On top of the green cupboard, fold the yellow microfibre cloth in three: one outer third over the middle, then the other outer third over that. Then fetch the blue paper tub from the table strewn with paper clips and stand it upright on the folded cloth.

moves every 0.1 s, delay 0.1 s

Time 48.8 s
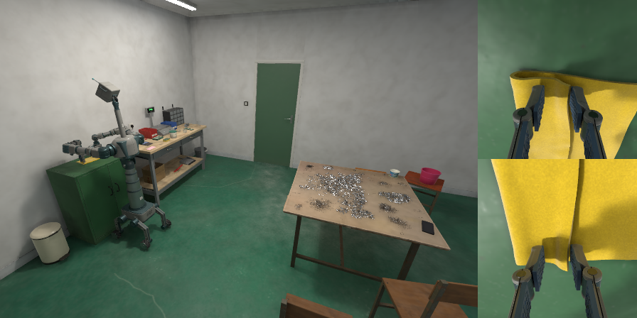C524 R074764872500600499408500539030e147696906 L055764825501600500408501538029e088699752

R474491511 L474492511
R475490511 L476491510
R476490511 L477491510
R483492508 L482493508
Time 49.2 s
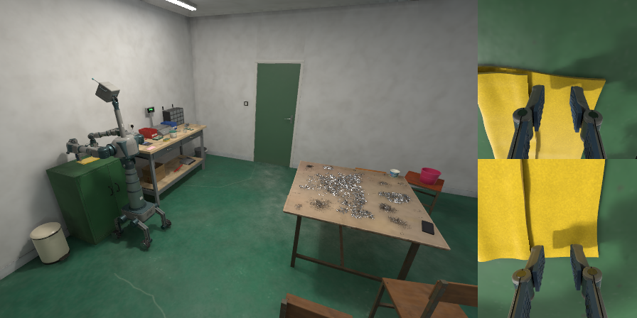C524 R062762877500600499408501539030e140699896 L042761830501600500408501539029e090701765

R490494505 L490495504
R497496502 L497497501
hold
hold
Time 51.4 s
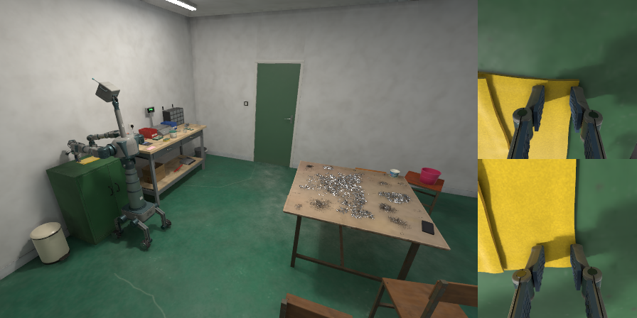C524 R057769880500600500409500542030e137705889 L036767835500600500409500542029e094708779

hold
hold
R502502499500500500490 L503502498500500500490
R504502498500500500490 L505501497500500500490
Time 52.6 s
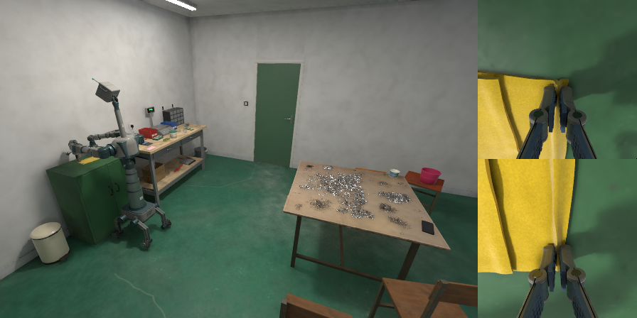C524 R059769878500600500409500541004e138704893 L038767834499600500409500542004e092707773

L502501498500500500490
R502501500500500500490
hold
R503497499 L503497498
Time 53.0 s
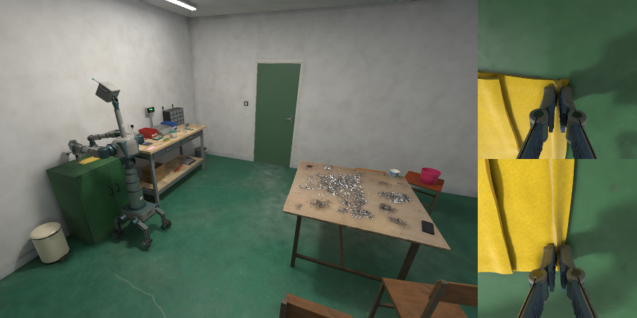C524 R059769878500600500409500541004e138704893 L039767833499600500409500542004e092707773

R505491498 L505490497
R509484496500501501500 L509482496
R513478494 L514476494
R517477493500500500500 L518475492
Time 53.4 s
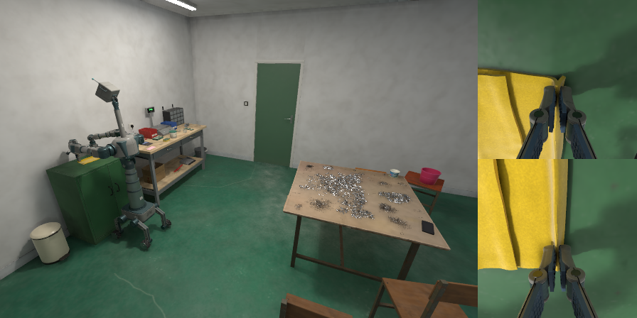C524 R061766878500600500409500542004e140701895 L040763833499600500409500542003e091704769

R521480491 L521477490500500499500
R522486490 L523485490
R522494490 L524493490e498493482
R522503490 L524502490
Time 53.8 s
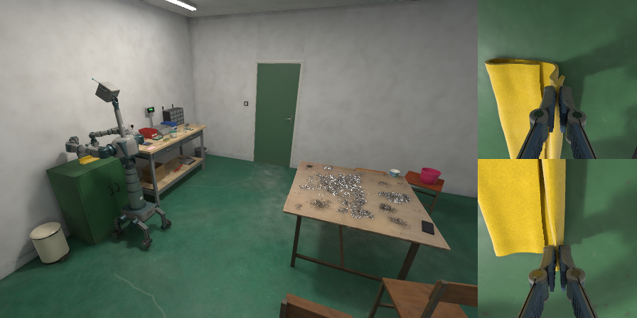C524 R069758874499600501409499542004e145695902 L049755829499600500409499542003e089699759

R520508491 L521508490
R516511493 L518513492
R512512495 L513514494
R508510496 L508511496
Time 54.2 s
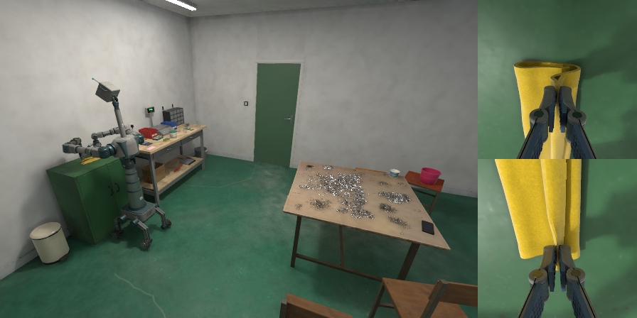C524 R077761870500600500409500542004e148695907 L057759825500600500409500542003e088698751

R505504498 L505505498
R502499500500500500526 L503500499500500500526
R501498500
hold
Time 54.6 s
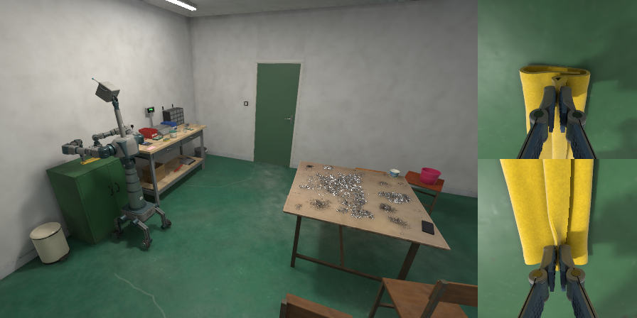C524 R079764870500600500409500542006e149696908 L059762824500600500409500542007e088700749

hold
hold
hold
R506499498 L505498498
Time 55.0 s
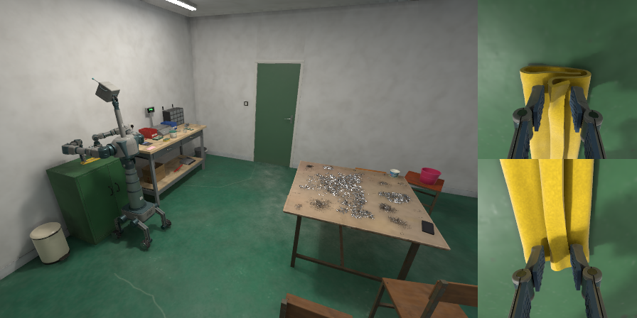C524 R079764870500600500409500542030e149696908 L059762824500600500409500541030e088700749

R513499495 L513498495
R521498491 L522497491e500496489
R529495487e502500504 L529495487e501494483
R529492488e510492509 L530488486500498500503e501493481
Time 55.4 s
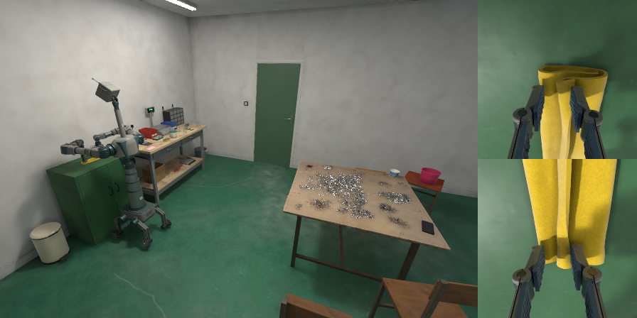C524 R085764867500600501409500542030e151695910 L066762821500600500409500542030e088699745

R521487492e504493503 L525478487500494499500e502489485
R514484496e507492505 L518476489500484499504
R513483499 L512482491499471499500
R514483501 L509487493499462499500
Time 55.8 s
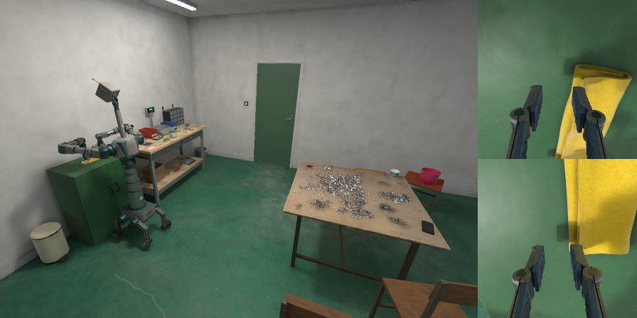C524 R094759864499600500409499542030e155691914 L075754815499600500403499524034e089694737

R515483503 L507488494499460499500
R515484505 L507488493500460499500e502492496
R515485506 L507488492500459499500e503490494
R515485507 L507489491500459499504e503491494
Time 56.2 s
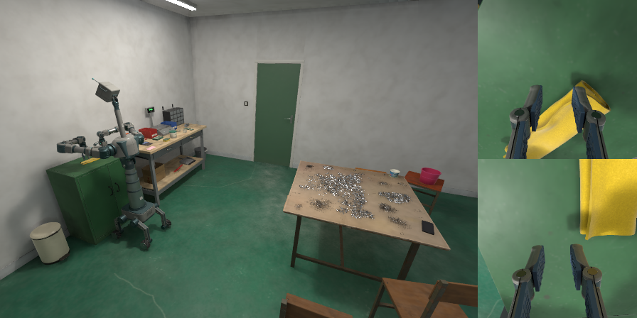C524 R100752865500600500409500542030e160687917 L078749812500600500407500465034e090690734

R516487509 L507490491499460499500e503492494
R515486510 L507489492499460499500e503492495
R515488511 L507490491499460499500e504491492
R514488512 L506489490500459499500
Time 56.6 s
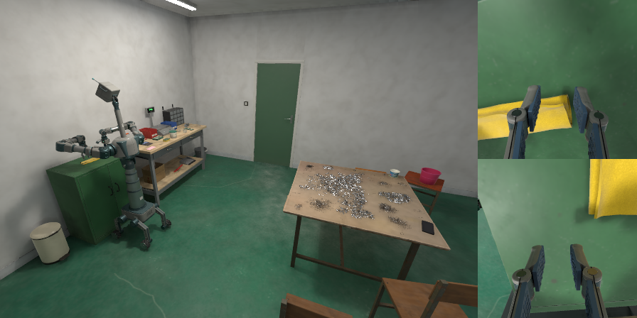C524 R106747869500600500409500542030e166685921 L081746809500600500444500417038e092686730

R514488512 L506489490500459499500
R515489512 L506490489499460499503
R514490513 L506491488499460499500e505491492
R514491514500500500500 L505491488500459500503e506490490
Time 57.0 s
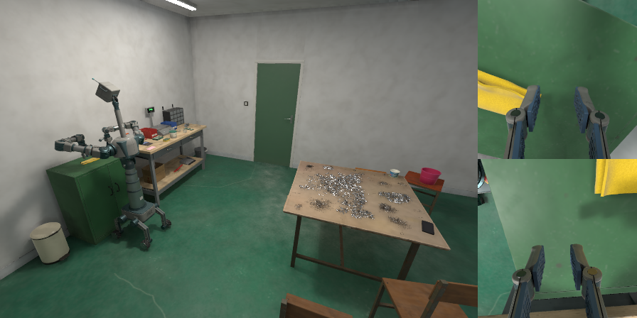C524 R112742875500600500409500542030e173684926 L083742804500600500503500400041e094682725

R514491514 L505491488500460500500e506492490
R513491513 L505492488500462499500e505494492
R511492512 L504492489499466499500e505494492
R509494510 L503493491499473500500
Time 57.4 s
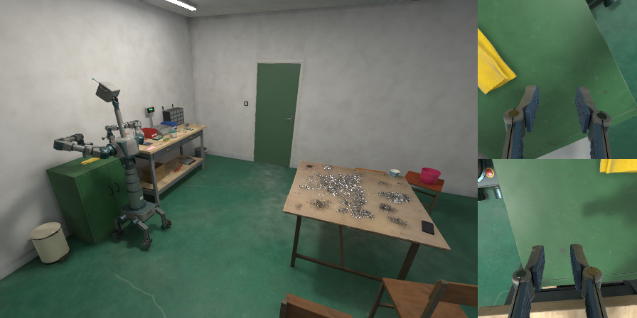C524 R117739881499600500409499542030e181683930 L085739799500600501558501419042e097678720

R507496507 L503496493500480500500
R505496504 L502497496500488500500
L502498498500495499500
L501498499
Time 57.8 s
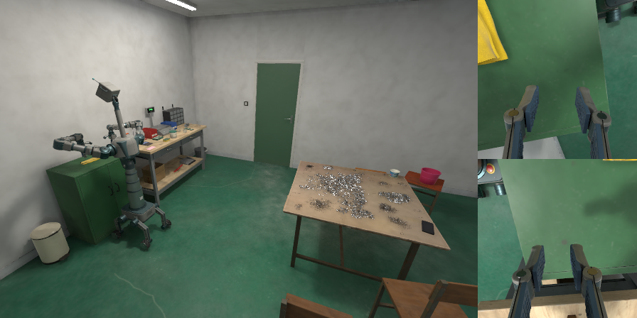C524 R120738884500600500409500542030e185684931 L086737796500600500577501436042e098676718

hold
hold
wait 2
R500499500 L500499500
hold
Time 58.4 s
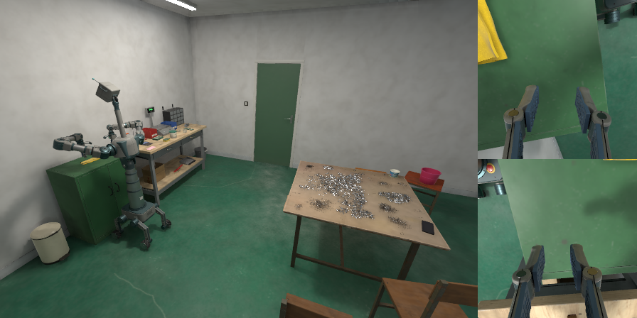C524 R120737884500600500409500542030e185684931 L086737796500600500577500437042e098676717

R500499499
hold
R501498499
hold
B496499502
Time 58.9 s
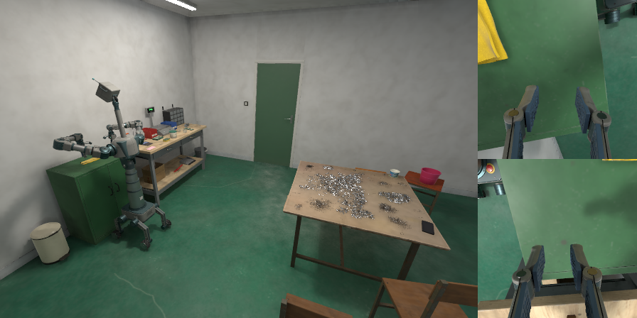C524 R119738884500600500409500542030e184684931 L085737797500600500577500437042e098676718

L501499500 B490496504
B482493507
L504497500500500501500 B475490510
B468487513
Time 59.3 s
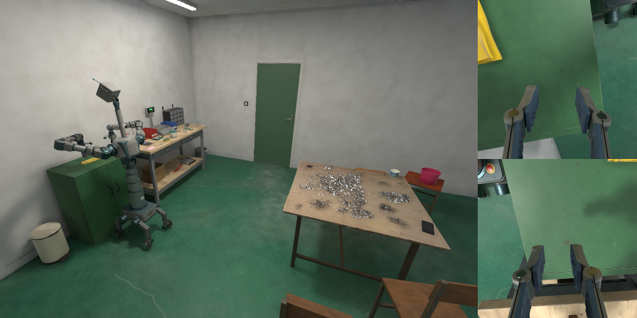C524 R122738882500600500409500541030e187684931 L089738795501600501578500438042e104676716

B461484515
L503498502 B455482517
B450480520
B446478522
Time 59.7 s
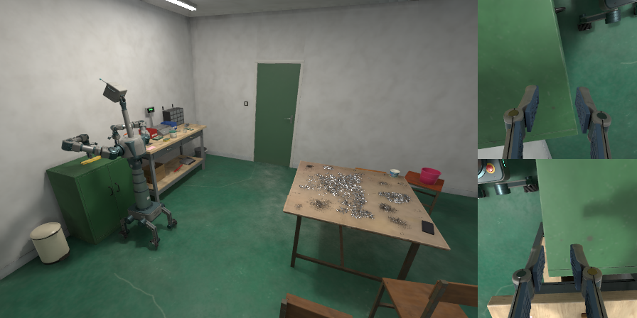C524 R136738879500600500407500537030e199684931 L107738790500600501581500441042e125676713

B442477523
B439475524
B437474525
B435473526
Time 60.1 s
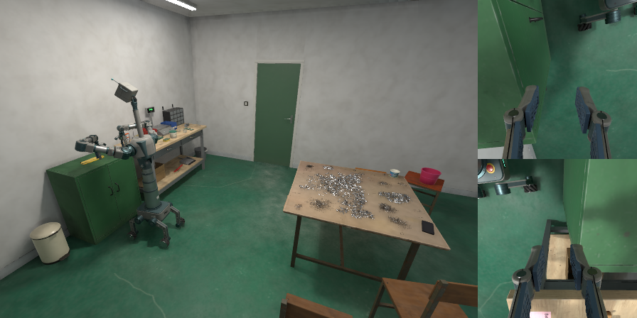C524 R158737875500600500405500530030e217684931 L135738784500600501585500447042e158676708

B435473527
B435473527
B436474525
B438475524
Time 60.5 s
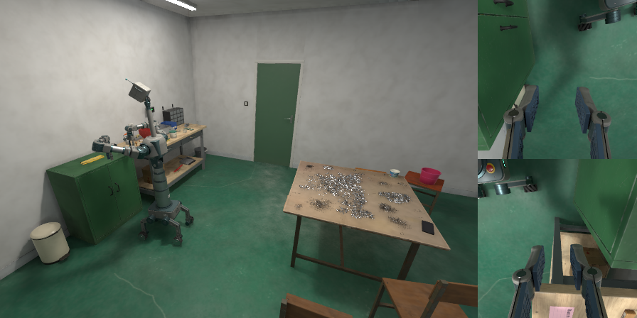C524 R183737873500600500403500522030e237684933 L168737780500600501589500454042e197676706

B441476524
B445477523
B448479521
B453481518
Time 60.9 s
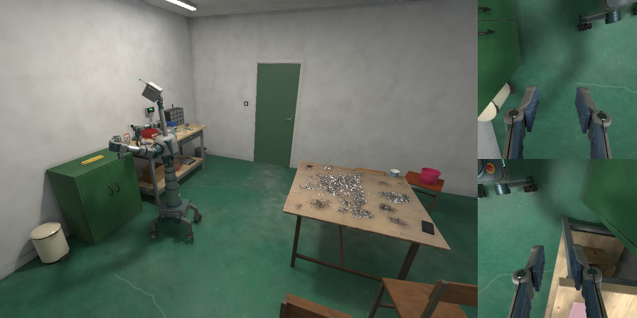C524 R206737872500600500401500515030e255684936 L197737779500600501592500461042e231676707

B459484516
B466486514
B473489511
B479492508
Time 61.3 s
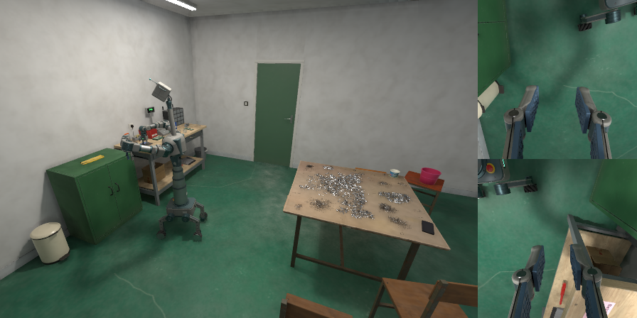C524 R222737874499600500401499510030e268684939 L218737780500600500594501465042e256676709

B486495505
B494498503
B496498502
B492496504
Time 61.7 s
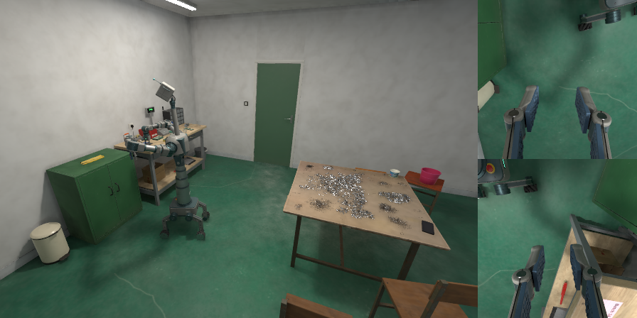C524 R228737874499600500400499508030e272684940 L226737780500600500594500467042e264677710

B486493508
B479490512
B471486516
B465483519
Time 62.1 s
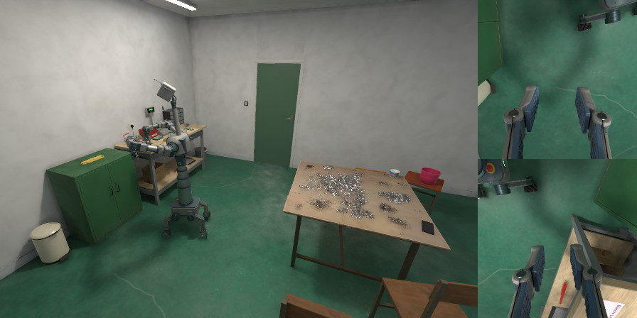C524 R231738873500600501400500506030e275684941 L232738779500600501595500469042e273676711

B460481522
B454479525
B449476528
B446474530
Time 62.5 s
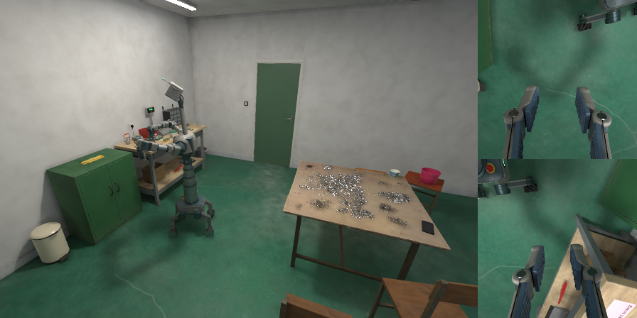C524 R246738875500600500400500499030e285684946 L252738781500600501597500476042e298676716

B443472531
B440471533
B438470534
B436469535
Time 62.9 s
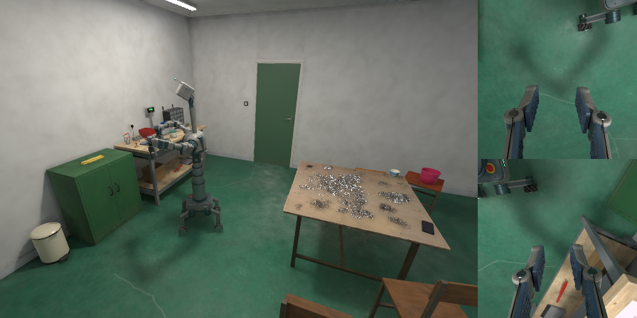C524 R263737877500600500400500491030e298684952 L278738785500600501599500484042e333676725

B436469535
B437469535
B437469535
B439470534
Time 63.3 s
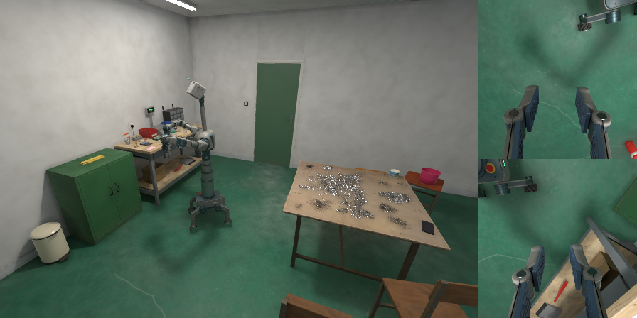C524 R286737883500600500402500481030e312684961 L310737793500600501600500494042e371676739

B442472532
B445474530
B449476528
B454478525
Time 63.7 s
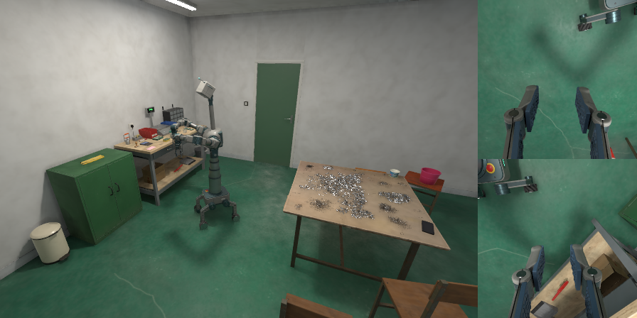C524 R308737892500600500405500470030e324684971 L342737805500600500600500505042e405676755

B459480522
B464483520
B470486517
B477489513
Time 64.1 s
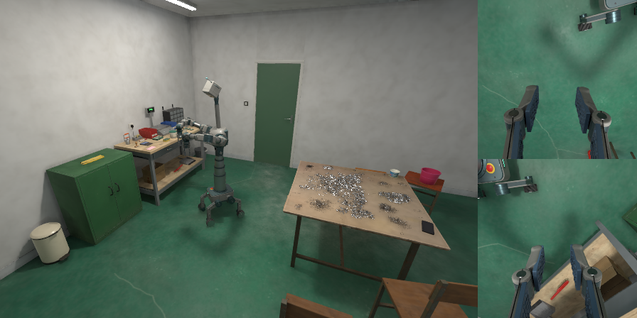C524 R321737899500600500407500463030e332684978 L362737814500600500599500513042e428676769

B483492509
B490495505
B496498502
B495500503
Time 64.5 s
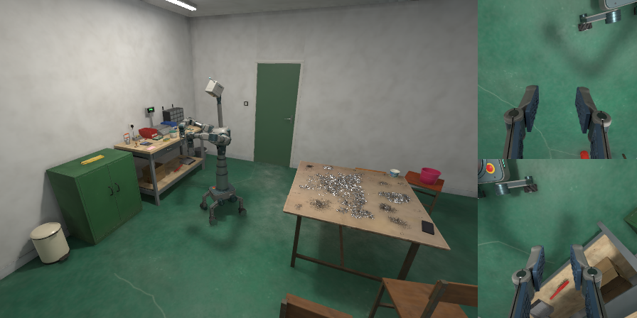C524 R327737903500600500408500460030e335684982 L370737819500600500599500515042e437677776

B489501506
B481501510
B473500514
B465500517
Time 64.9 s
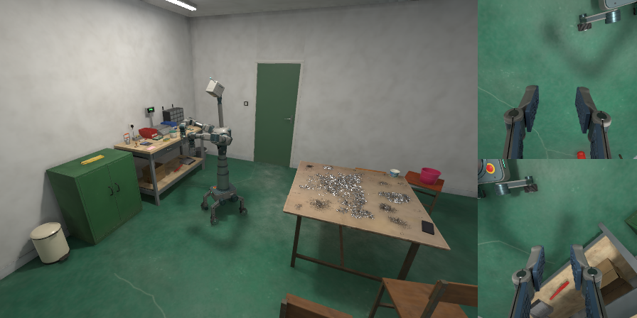C524 R331738901500600500409500459030e338684982 L375738819500600500598500517042e444676777

B459500520
B453500524
B447499527
B441500530
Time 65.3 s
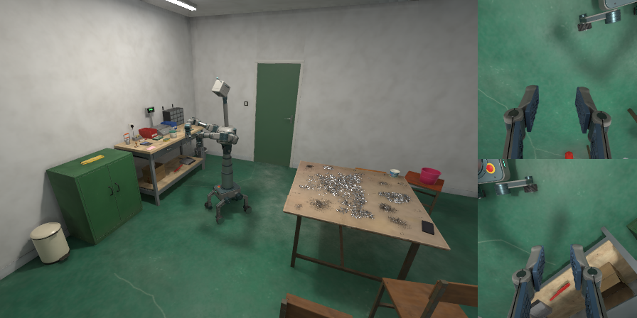C524 R347738903500600500412500453030e349684984 L396737823500600500597500523042e467676786

B438500532
B435499533
B432499535
B430499536
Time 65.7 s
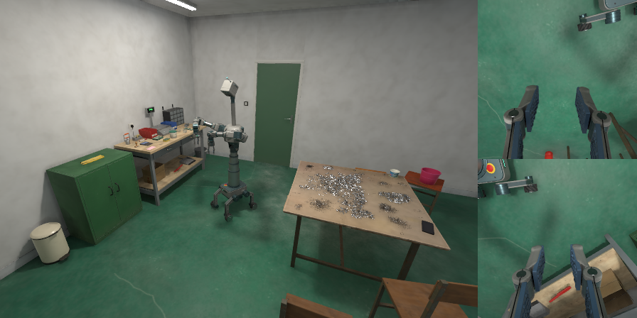C524 R372737906500600500417500445030e366684987 L428737832499600500595500532042e502676801

B429499536
B429499536
B429499536
B430499536
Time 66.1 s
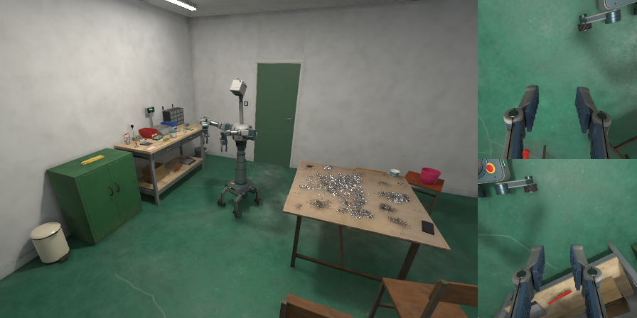C524 R396737912499600500422500437030e384684992 L459737843499600500591500541042e540676823

B434499534
B437499532
B440500530
B445500528
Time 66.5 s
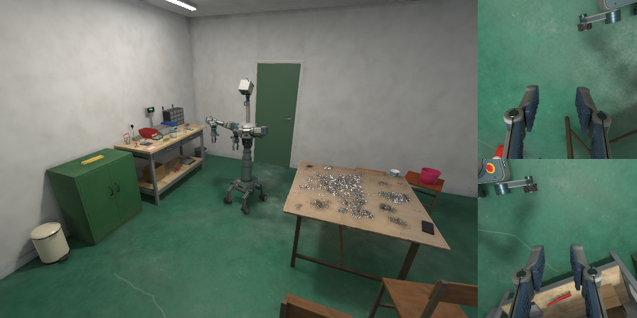C524 R424737922499600500430500428030e401684999 L496737862499600500585501552042e574676848

B451500526
B457500523
B463500519
B470500515
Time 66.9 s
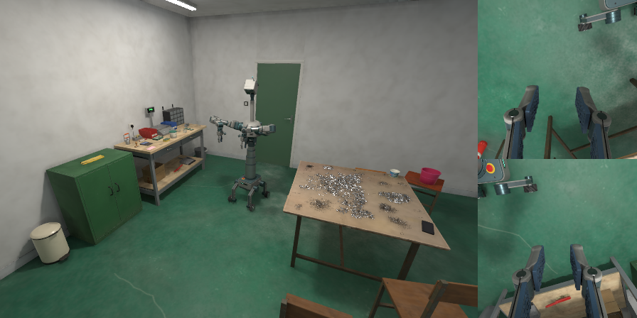C524 R443737931499600500436500423030e413684999 L519737876499600500581501559042e598676868

B477500512
B484500508
B492500504
B497502502
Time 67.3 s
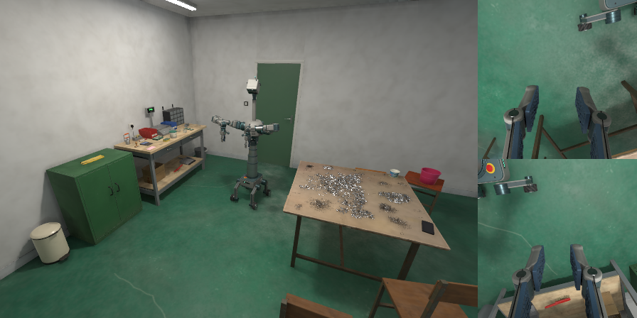C524 R451737936499600500439499421030e419684999 L529737884499600500579501562042e608676879

B495505503
B489510505
B483516508
B478522511
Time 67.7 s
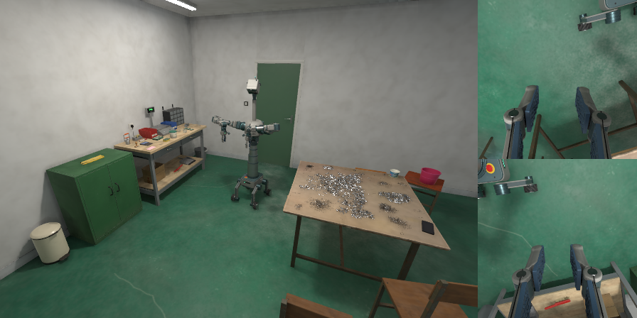C524 R454738936500600500440500420030e422684999 L532738885500600500578500562042e613676881

B473526515
B468530517
B463534519
B459537521
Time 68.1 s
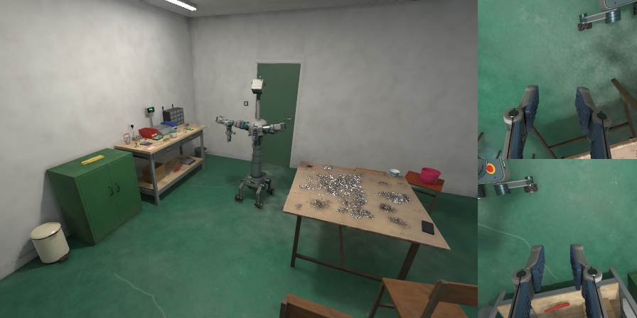C524 R473738935500600500444500417030e438683999 L554738888500600500575500566042e635677887

B455540524
B453542525
B450544526
B449546527
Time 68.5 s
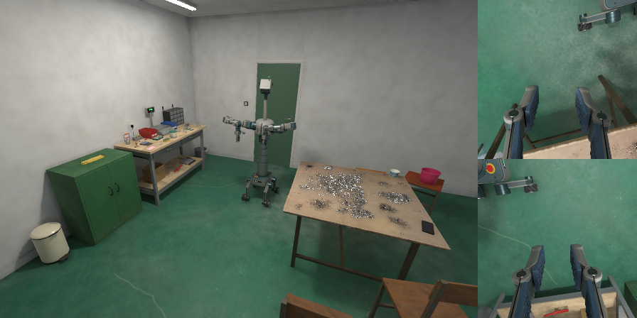C524 R503738937500600500449500414030e462684999 L586737895500600500571500571042e667677900

B448547527
B447548527
B447548528
B448546527
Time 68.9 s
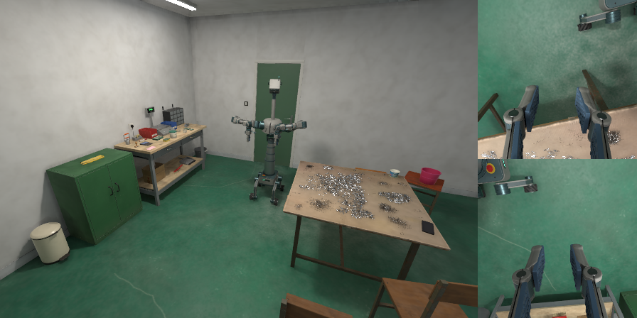C524 R538738941500600500457500410030e491684999 L624737906500600500564500576042e704676918

B450544526
B453543525
B456541523
B459537522
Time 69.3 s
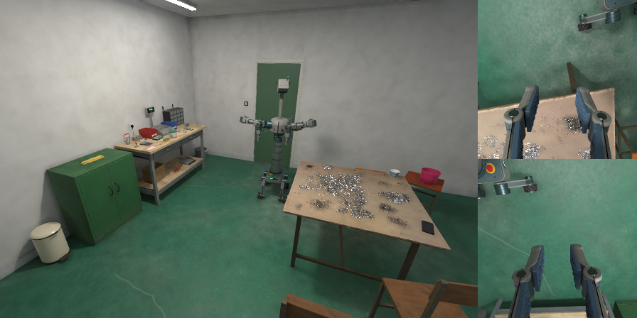C524 R568737947499600500463500407030e519684999 L657737918499600500559500581042e738676938

B463534520
B467530517
B471526515
B477521512
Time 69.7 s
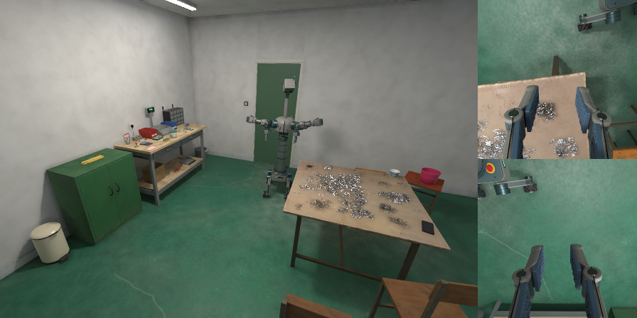C524 R596737954499600500470500405030e540684999 L687737932499600500553501585042e763676955

B483516509
B488511507
B493506504
hold
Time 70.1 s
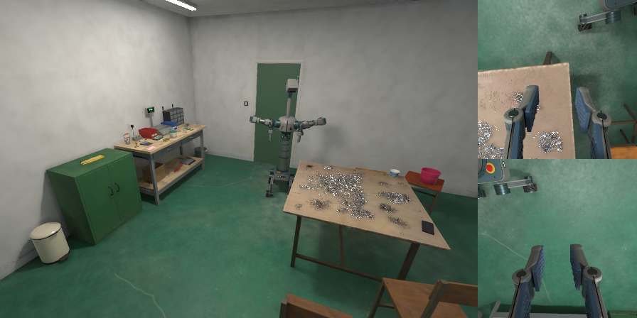C524 R608737958499600500473500404030e551684999 L700737939499600500550500586042e775676964

hold
hold
hold
hold
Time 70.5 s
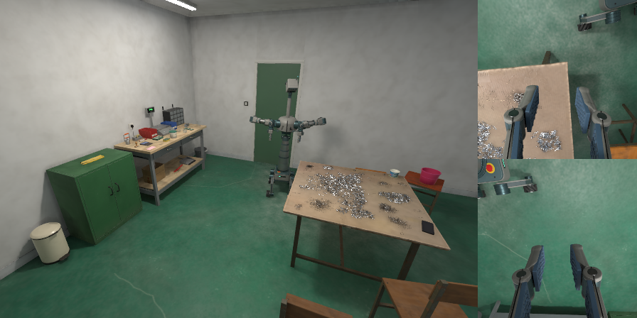C524 R608738958500600500473500404030e551684999 L700738939500600500550500586042e775676964

hold
hold
hold
hold
